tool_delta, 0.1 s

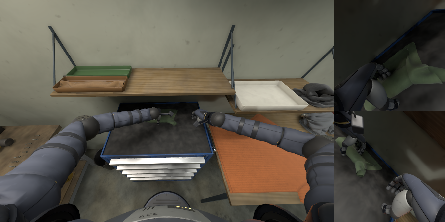R 189 598 438, -5 99 15, -30 -15 94, 38, tips 15 21 124, 21 73 126, 4 73 125, -12 73 121, -27 75 109. L -60 667 507, 0 100 2, -1 2 -100, 65, tips 15 -6 124, 21 -87 125, 4 -87 125, -12 -87 122, -27 -88 110. Base. Head 0 49. Camera 1645, 0 75 66, 100 0 0

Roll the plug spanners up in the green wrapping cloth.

R500500500500500500499t500500500m500500500r500500500l500500500 L500500505t500500500i500500500m500500500r500500500l500498500 B500500500 E500500
